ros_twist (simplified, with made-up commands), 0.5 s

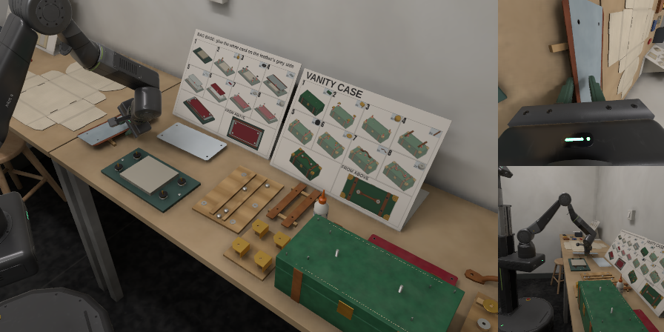R 516 272 28, -22 68 -70, -21 66 72, 30. Base. Camera 312 -955 834, 37 68 -64, 88 -48 0

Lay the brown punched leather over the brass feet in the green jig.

twist: {linear: {x: -0.008, y: 0.025, z: 0.078}, angular: {x: -0.01, y: 0.00, z: -0.01}}
gripper: {position: 0.030}
cmd_vel: {linear: {x: 0.000, y: 0.000}, angular: {z: 0.000}}
